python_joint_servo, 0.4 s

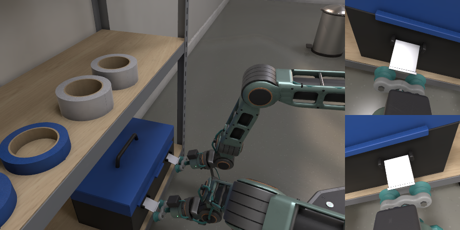R joints 93 -5 -9 87 0 57 10, 669 -263 161, 89 1 -45, 1 -100 0, 40. L joints 81 -15 39 62 38 51 -5, 668 -39 161, 89 0 -45, 0 -100 0, 40. Torso joints 80. Camera 439 486 932, 27 -78 -57, -95 -32 0
right.servo_j([1.630, -0.092, -0.153, 1.519, -0.006, 0.991, 0.169])
right.gripper.move(0.040)
left.servo_j([1.409, -0.269, 0.682, 1.075, 0.659, 0.885, -0.084])
left.gripper.move(0.040)
torso.move(0.080)

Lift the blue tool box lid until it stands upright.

right.servo_j([1.618, -0.064, -0.018, 1.591, 0.129, 1.199, 0.154])
left.servo_j([1.375, -0.169, 0.803, 1.257, 0.689, 1.173, -0.138])
